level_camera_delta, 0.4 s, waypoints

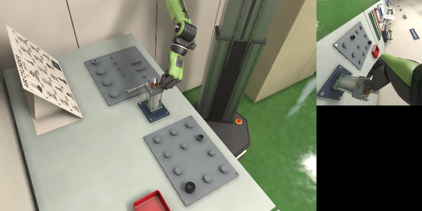R 40 721 705, -60 79 -8, 26 10 -96, 0, tips 15 36 124, 16 57 125, 6 44 70, -10 41 62. Base. Camera 881, 2 77 64, 100 -3 0

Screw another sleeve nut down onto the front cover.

R498498500497525486500t501511496i501489496m500500496r500501496 B500500500
